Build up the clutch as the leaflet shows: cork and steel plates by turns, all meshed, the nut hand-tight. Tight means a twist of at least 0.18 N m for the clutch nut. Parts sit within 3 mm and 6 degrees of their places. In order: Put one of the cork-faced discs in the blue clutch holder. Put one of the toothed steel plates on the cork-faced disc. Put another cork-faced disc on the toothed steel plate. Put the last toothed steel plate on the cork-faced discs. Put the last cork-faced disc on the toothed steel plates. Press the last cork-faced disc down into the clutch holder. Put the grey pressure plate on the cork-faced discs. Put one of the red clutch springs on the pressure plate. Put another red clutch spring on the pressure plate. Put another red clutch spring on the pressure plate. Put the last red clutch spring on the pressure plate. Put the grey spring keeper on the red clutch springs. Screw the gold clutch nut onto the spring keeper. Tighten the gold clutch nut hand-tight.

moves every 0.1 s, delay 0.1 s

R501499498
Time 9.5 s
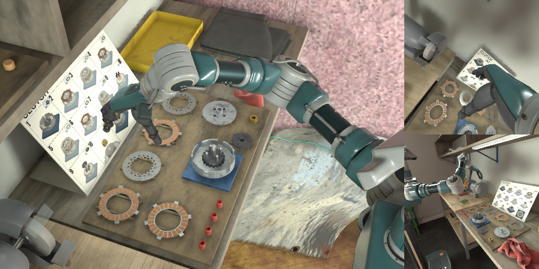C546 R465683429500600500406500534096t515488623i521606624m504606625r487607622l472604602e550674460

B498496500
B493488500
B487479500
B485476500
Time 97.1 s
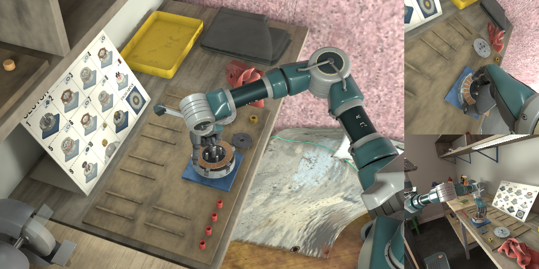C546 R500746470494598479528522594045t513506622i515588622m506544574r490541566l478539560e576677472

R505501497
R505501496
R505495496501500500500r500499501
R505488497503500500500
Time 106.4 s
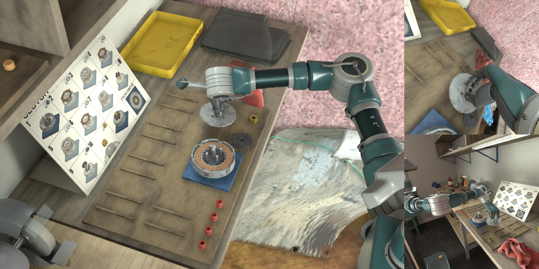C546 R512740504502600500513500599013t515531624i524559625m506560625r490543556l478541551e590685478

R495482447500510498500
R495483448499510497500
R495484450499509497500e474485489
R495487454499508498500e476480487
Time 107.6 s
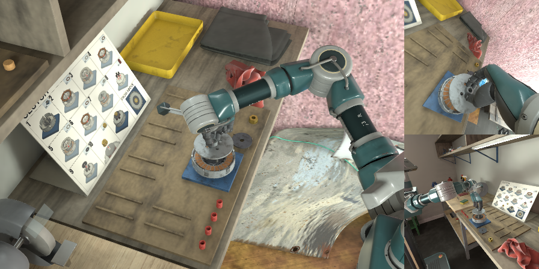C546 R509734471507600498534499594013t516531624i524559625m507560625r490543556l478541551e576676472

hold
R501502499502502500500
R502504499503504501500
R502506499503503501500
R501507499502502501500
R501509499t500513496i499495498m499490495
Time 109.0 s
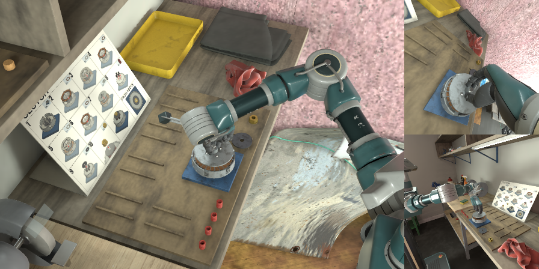C546 R509742472505600502538496592013t516531624i524559625m506559625r490543556l478541551e574679472

Rt500507498i499498499m500495498
R501498498t500499500i500499500m500499500
Ri500501500m500501500
R501497498t500499500i500502500m500502500
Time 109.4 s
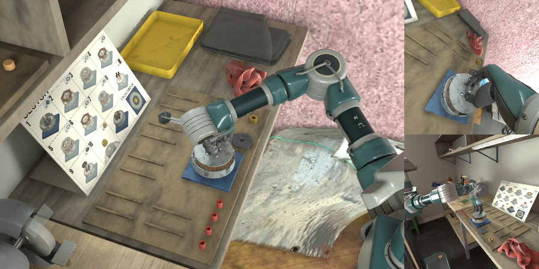C546 R509742472505600502538496592014t516530624i524559625m506560625r490543556l478541551e574679472

R500494499t500498500i500502500
R500489499t500497500i500503500m500502500
R501484499t500492500i500510500m500509500r500498504l500499502
R501479499t500491500i500513500m500512500r500499503l501498505e502489497
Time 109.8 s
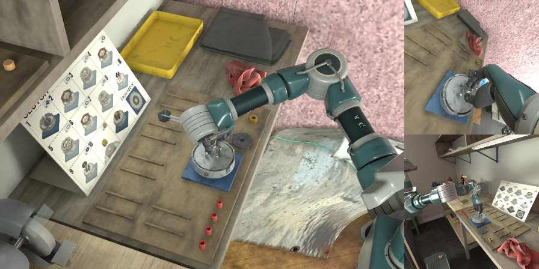C546 R509740471505600502538497592019t516528624i524561625m506562625r490543556l478541551e574678472

R501481499r500498507l500499504e502487496
R500489498
Rr500500504l500500502
Rr500500502
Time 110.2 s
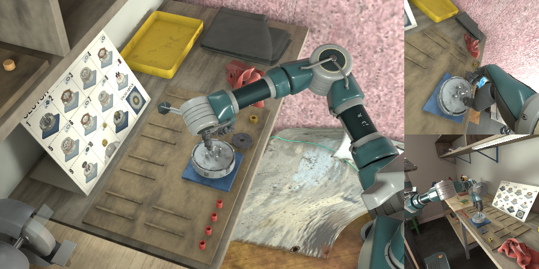C546 R509733471505600502538496592039t515519624i524574625m506574625r490541562l478540555e575674471

Rr500500502
R501499499l501500502
Rt499497501i499505501m499496498
Rt500488502i497515502m499483487r500500501
Rt500477500i494524500m499472469l500499501
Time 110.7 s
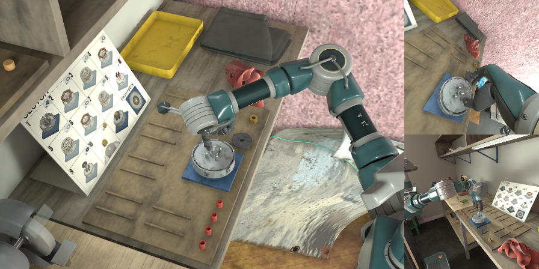C546 R509733471505600502538496592041t515518624i524575626m506573625r490541565l479540558e575674471

Rt500474498i493523498m500476460
Rt500480497i494517496m501487467
hold
Rm501498493
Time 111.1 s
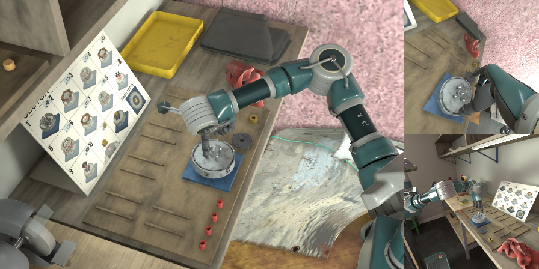C546 R509733472505600502538496592067t515491624i517602625m506544585r490541566l478539559e575674471

Rm500500494
hold
hold
hold
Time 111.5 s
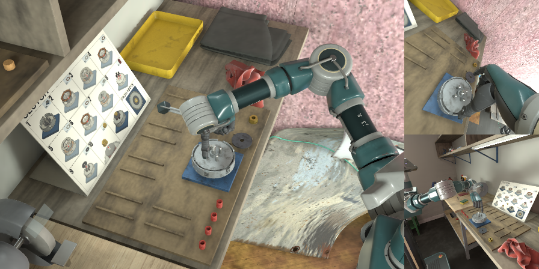C546 R509733472505600502538496592072t515488623i515606623m506544575r490541566l478539559e575674471

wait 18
R502497492501503501500t500502501i500492502
R502497485501506501500t500508501i500485502e494493495
R503504475500510501500t500511502i500482502e488490491
R505514468500514501500t500514501i500486500e483495491
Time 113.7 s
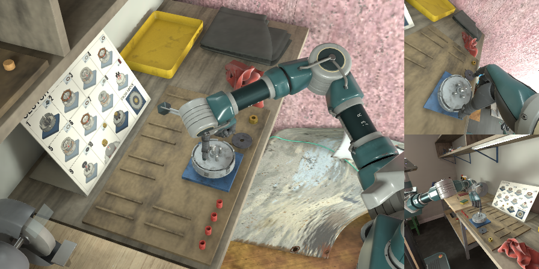C546 R510733467504600502545496589060t515493624i515592625m506544574r490541566l478539559e573672469

R506521463500517501500i500488500
R506522462500518502500i500488500e478502490
R506522462500518502500t500503498i500488500e478498487
R506522461500517502500t500508499i500489500e479500488
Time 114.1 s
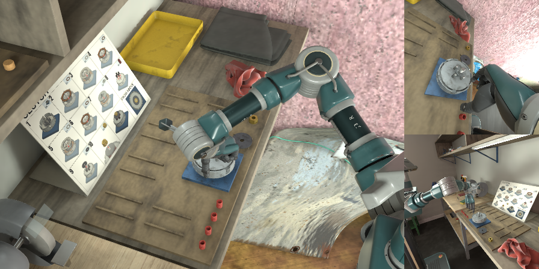C546 R512741454502600501563497578042t515504625i515579625m506544574r490541566l478539559e567672466

R506522462500517501500t500511500i500495500e480506490
R505521466499516501500t500512500i500496500e482509492
R504519476499513501500t500511500
R502517485499508501500t500506500i500499500
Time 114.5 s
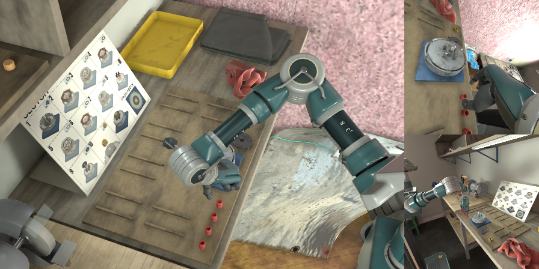C546 R514750440501600501579499562027t515515624i515571625m506544574r490541566l478539559e559673461

R502512493500504501500t501508499i501489498m500500499r500500499
Rt500501500i499500500m500500501r500500501
Rt500502500i500498500m500500501
Rt500515497i501489497m500500498r500500499l501501499
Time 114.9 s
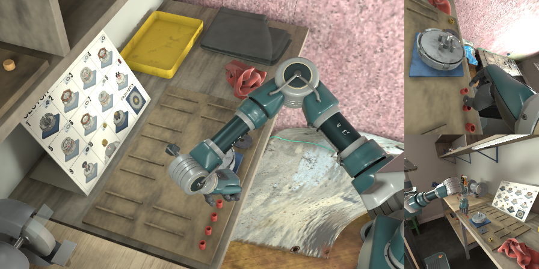C546 R514754438500600501582500557018t516522624i516566625m506544574r490541566l478539559e556675461

Rt500502500i500502500m500500499r500499500l501500501
Rm500500501
Rm500500502r500500501l500500501
Rm500500501
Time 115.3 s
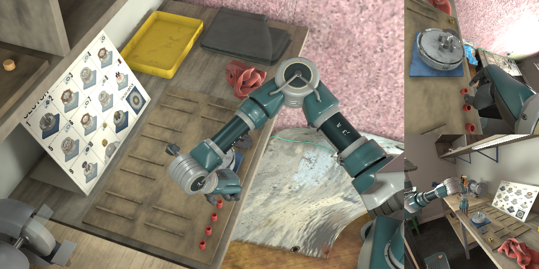C546 R514754438500600501582500557015t515526624i516567625m506544574r490540566l479539560e556675461

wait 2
R499505500499500500500t500503500i500499500
R498511500t501513498i501489498m500500498r500500498l500500498
R499513500t500503500i500498500m500500499r500500499l501500500
R500510499t500513497i501487497m500500498r500500498l500500498
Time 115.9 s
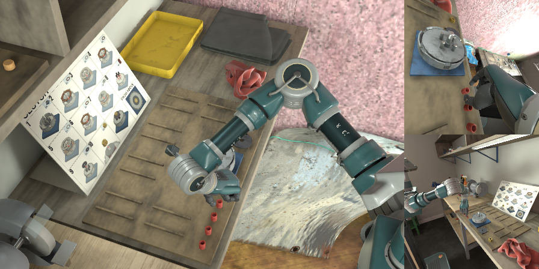C546 R513756438500600500582500557013t516527624i516567625m506544574r490540566l478539559e556677461

R501506499t499494501i499505501m500500501r500500501l500500501
Rl500500501
Rt500492502i499508502
Rt500496501i499503501
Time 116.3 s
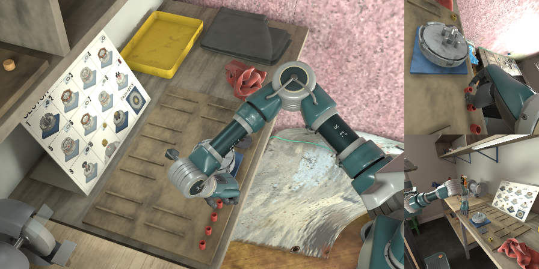C546 R513759438500600500582500558012t515528624i515566625m506544574r490540566l478539559e555678461

Rt500499500
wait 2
Rt500505500i501493500
hold
Rt500505500i501493499
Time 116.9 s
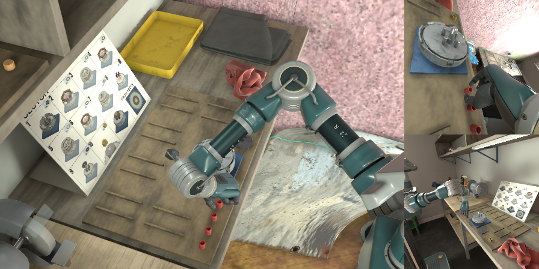C546 R513759438500600500582500558012t515528624i515565626m506544574r490540566l479539560e555678461

Rt500504500i501493500
Rt500504500i500494500
Rt500502500i500499500
R500499498t500504499i500496498m500500499r500500499l500500499
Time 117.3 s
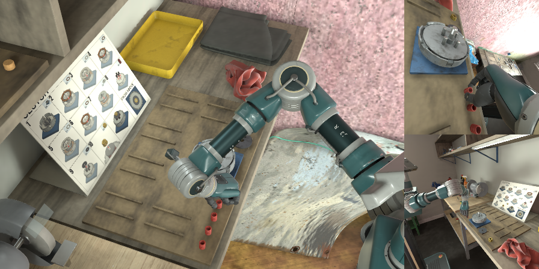C546 R513759438500600500582500557005t515531625i516559626m506544574r490540566l479539560e555678461

Rt500506498i501495497m500500497r500500497l501500497
R500496499t500507498i501492498
R501492499m500500497r500500497
R501485499m500500497r500500497l500500498
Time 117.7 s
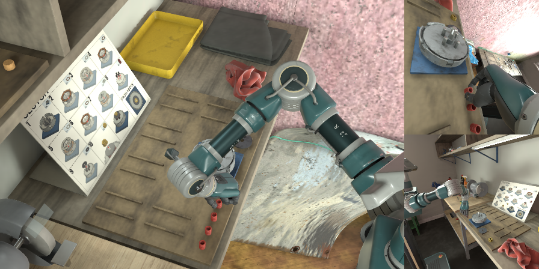C546 R513758438500600500582500558004t515532624i516559626m506544572r490540563l479539557e555678461

R501480498m500500497l500500498
R500481498
R500489498m500500497r500501498l500501498
R500497499
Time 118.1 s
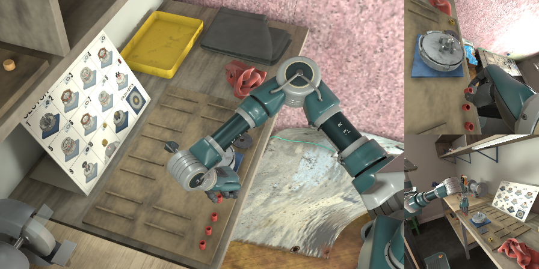C546 R513751438500600500582500558004t515532624i516558626m506544569r490540561l479539555e557675461

hold
hold
R500495507
R499489515500501500500
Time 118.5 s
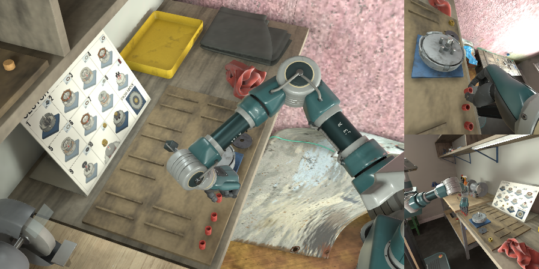C546 R513751439500600500582500558004t515532624i516558626m506544567r490541560l478540554e557675461

R497482526500502500500
R496479531500502500500
R495475537500502500500e514492505
R495473539501502500500
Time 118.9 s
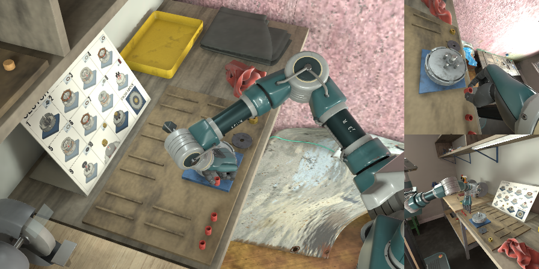C546 R511743451500600499583500555004t515532624i516558626m506544567r490541560l478540554e563673464

R495472541501502500500
R495473541501502500500
R494473541501502500500
R495476538501502500500
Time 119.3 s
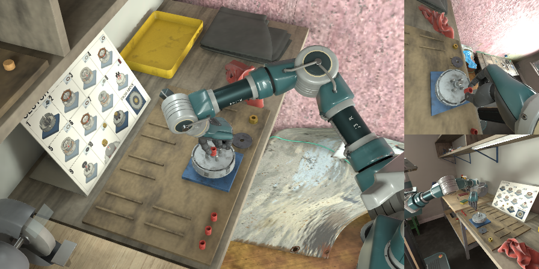C546 R509733466500600499585500553004t515532624i516558626m506544567r490541560l478540554e566671465

R497494527501502500500e499500500
R499514514e497505501
R500524504501501500500
R500522500
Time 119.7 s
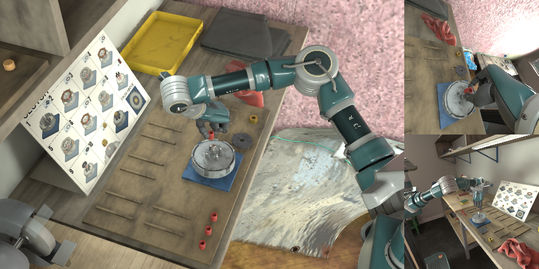C546 R508735476501600500586500551004t515532624i516558626m506544567r490541560l478540554e566672466

R501513498
hold
hold
hold
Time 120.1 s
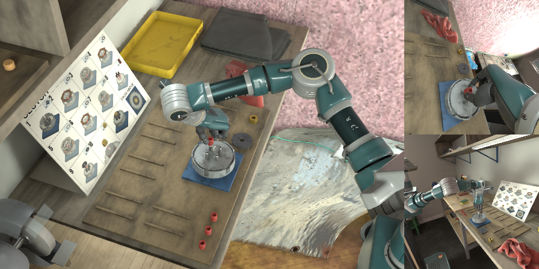C546 R508738476500600500586500551004t515532624i516558626m506544567r490541560l478540554e566673466

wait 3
R501502499499500501500
R501504500
R501506500499500501500
R500506499
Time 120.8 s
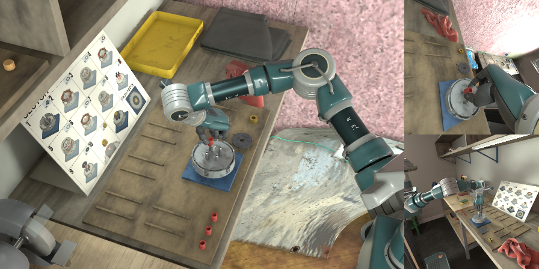C546 R508739476500600499586501551004t515532624i516558626m506544567r490541560l478540554e566674466

R500508498
R501510498
R501511499
R501509499
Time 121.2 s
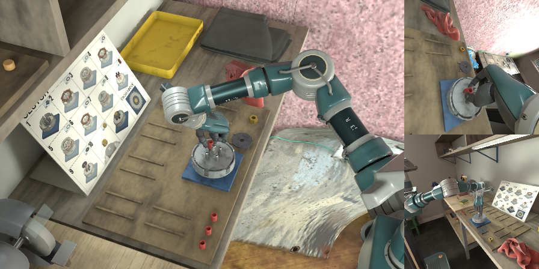C546 R508742476499600499586501551004t515532624i516558626m506544567r490541560l478540554e566675467

hold
R501501499
R501500499
hold
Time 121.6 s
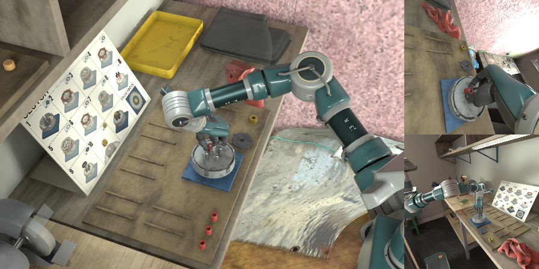C546 R508745476499600499586501551004t515532624i516558626m506544567r490541560l478540554e565676467

hold
hold
R500499499t501505499i501495498
Rt500502500i500498500
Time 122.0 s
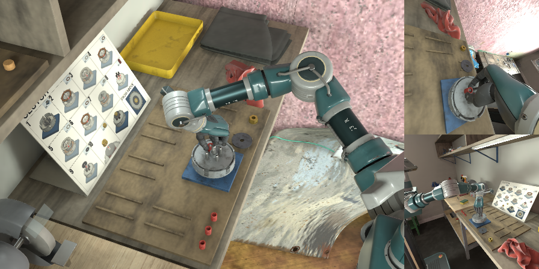C546 R508745476499600499586501551004t515532624i516558626m506544567r490541560l478540554e565676467

R501498498t500499500i500501500
R501496498t500499500i500501500
R501490498t500498500i500502500
R500484496t500498500i500503500
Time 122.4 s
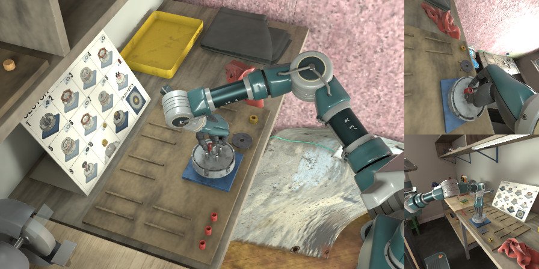C546 R508743476499600499586501551007t515530625i516560626m506544567r490541560l478540554e566676467

R501478486500499500500t500495500i499507500m500500501r500500501l500500501
R502477474t500493500i499510500m500499503r500500502l500499502
R502488460500498500500t500495500m500500505r500500503l500499504
R502502450500498500500t500498500m500500505r500500503l501499504e490494492
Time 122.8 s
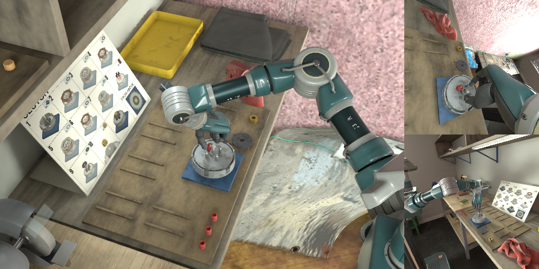C546 R508736470499600499586502552016t515524625i515568626m507543568r490541561l478540555e566673466

R502513445500498499500i500501499m500500504r500500503l501500503e485497490
R503515444500498499500
R503517444500498500500m500500502r500500502l500500501
R503517445500498500500l500500501
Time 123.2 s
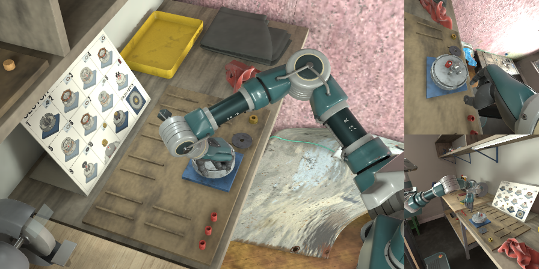C546 R509741448500600499584501555018t515524625i515570625m507543573r490541564l479539559e561671462

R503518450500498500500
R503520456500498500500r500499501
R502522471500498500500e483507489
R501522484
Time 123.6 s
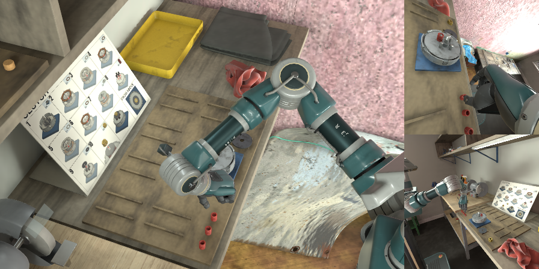C546 R510749430500600500582500557018t515524625i515570625m507543574r490540566l479539559e553673457

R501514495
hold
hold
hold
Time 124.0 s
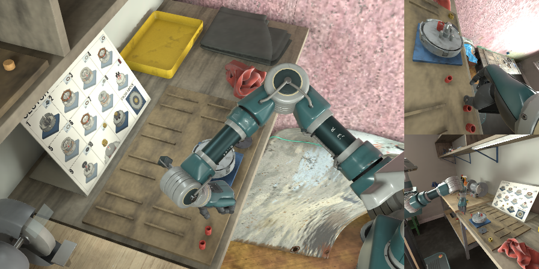C546 R510754428500600500582500557018t515524625i515570625m507543574r490540566l479539559e550675455

hold
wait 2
R496496506
R491493514
R487489522
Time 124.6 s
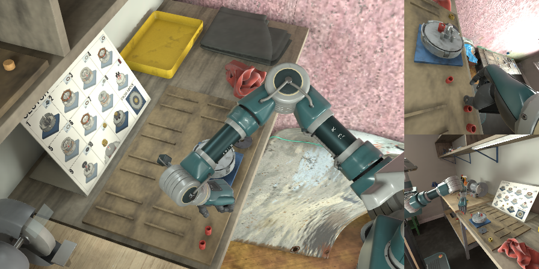C546 R509753429500600500582500557018t515524625i515570625m507543574r490540566l479539559e550675455

R486488525
R486488524500500500500
R489491519
R494495510
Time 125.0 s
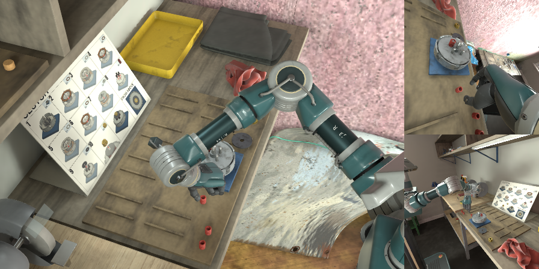C546 R503749439500600499582500557018t515524625i515570625m507543574r490540566l479539559e551674457

hold
hold
R501499498
hold
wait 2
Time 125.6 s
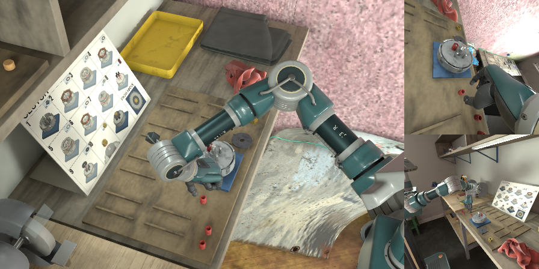C546 R502748441500600500582500557018t515524625i515570625m507543574r490540566l479539559e552674457

R501506499t500503499
R501514499t501510498i501493499m500500499r500500499l500500499
R501520499t500502500i500499500m499500500r500501500l501500500
R500521499501500500500t501506499i501494499l500500499
R500518499t500496501i500501501m500500501r500500501l500500501
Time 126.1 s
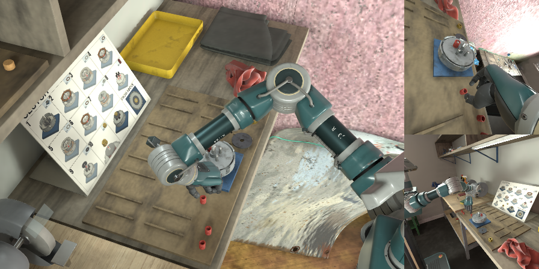C546 R502752441500600500582500557010t515530624i516566625m506543574r490540565l479539559e551677457

R500513499
R501507499i499502501
hold
hold
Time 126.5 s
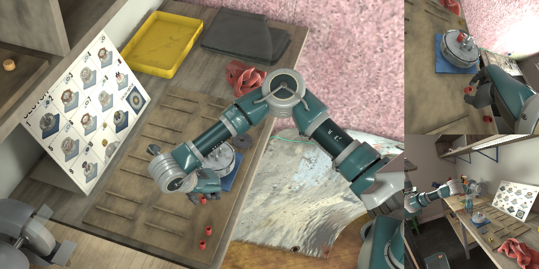C546 R502758441500600500582500557014t515526624i516568626m506543574r490540566l479539560e549680457

hold
Rt500506500i500494500
hold
Rt500506500i501493500
Rt500505500i501493500
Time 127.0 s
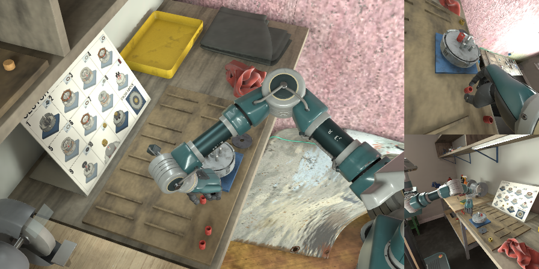C546 R502759441500600500582500557009t515530625i515564626m507543574r490540566l479539560e549680457

Rt500505500i501493500
Rt500502499i500497499
Rt500506498i501493497m500500498r500500498l500500498
Rm500500497r500500497
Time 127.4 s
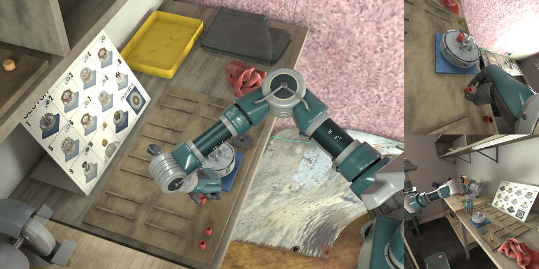C546 R502758441500600500582500557004t515532625i516560627m507543574r490540566l479539560e549680457

R501499498t500508498i501492498l501500497
R501498498m500500497r500500497
R500495498m500500497r500500497l501501498
R500492499m500500497l500500498e500495498
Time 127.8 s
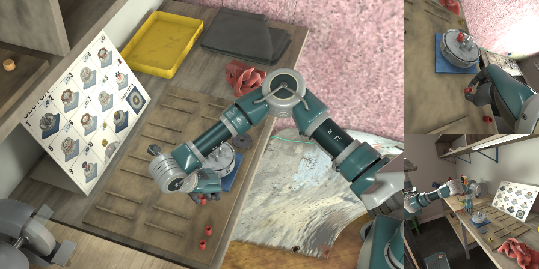C546 R502758441500600500582500557004t515533625i516559626m507543571r490540563l479539557e549680457

R501486499e502491498
R501480498i501493498m500500497r500501498l500500498
R501481498
R501489499
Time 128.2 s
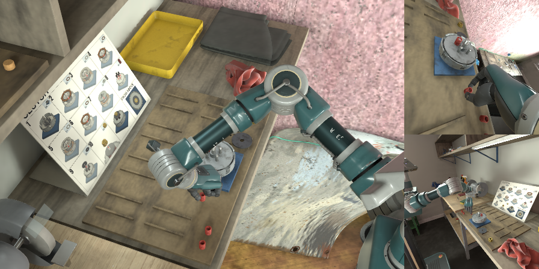C546 R502752441500600500582500557004t515532625i516559626m507544568r491540560l479540555e551675456

R501497499
hold
Rr499501499l500501499
R501498500
R503491505
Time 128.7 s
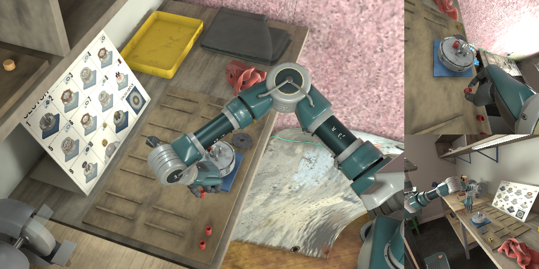C546 R502751441500600500582500557004t515532625i516559626m507544567r490541560l479540554e551675456

R506483512500501500500
R512479525500502500500
R517479537500503500500
R519481544500504500500
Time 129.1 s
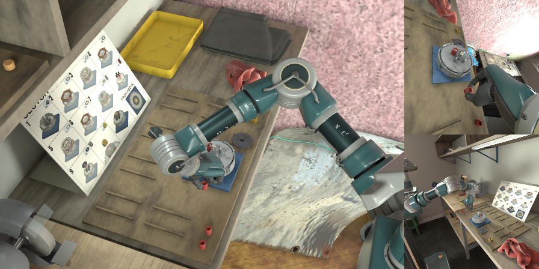C546 R504745446500600500583500556004t515532625i516559626m507544567r490542559l478541553e555673459

R518482542500504500500
R515487533500503500500
R511491523501502500500e514497507
R506497512
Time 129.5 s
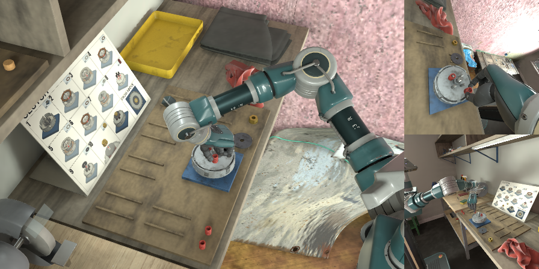C546 R511739463500600499585501552004t515533625i516559626m507544567r490542559l478541553e567672466

R502498504501501500500
hold
hold
hold
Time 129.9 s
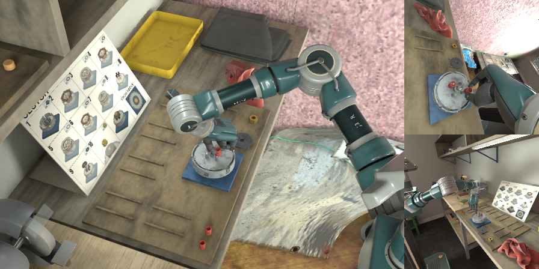C546 R512738467500600500586500551004t515533625i516559626m507544567r490542559l478541553e568671467

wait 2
R500502499500500501500
R500504499
R500506499499500501500
R500507499
R501508499
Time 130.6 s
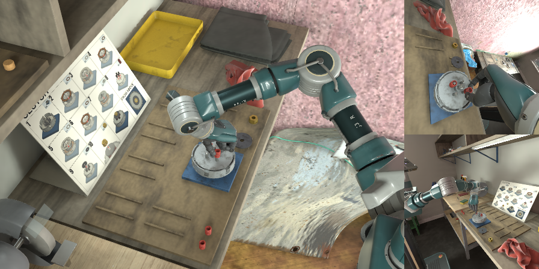C546 R512740467499600499586501551004t515533625i516559626m507544567r490542559l478541553e568672467

R501510499
R501510498
R501509498
R500505498
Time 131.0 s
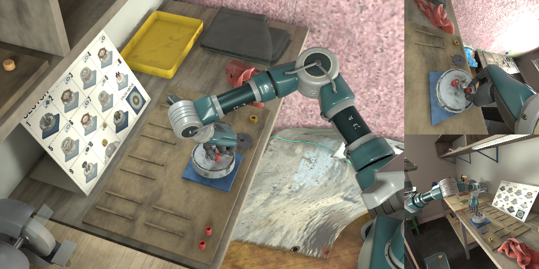C546 R512744467499600499586501551004t515533625i516559626m507544567r490542559l478541553e568674468

hold
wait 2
R501500499t501504499i501497499
R501499499t501500500i500500501
Rt500499500i500501500
